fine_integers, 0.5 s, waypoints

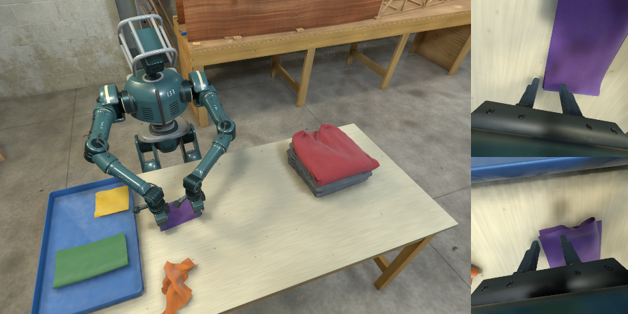R 557 -111 844, -7 -1 -100, -99 -11 7, 41. L 543 46 843, -7 -1 -100, -99 -11 7, 41. Base. Camera 1324 -34 1938, -67 24 -70, 33 94 0
55696,-11111,84386,23012,-20565,-739,4088,54340,4631,84269,23023,-20615,-740,4099,0,0,0

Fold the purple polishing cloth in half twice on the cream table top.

55318,-10980,82186,23018,-20551,-733,4088,54455,3744,82069,23034,-20617,-728,4099,2,-31,-1
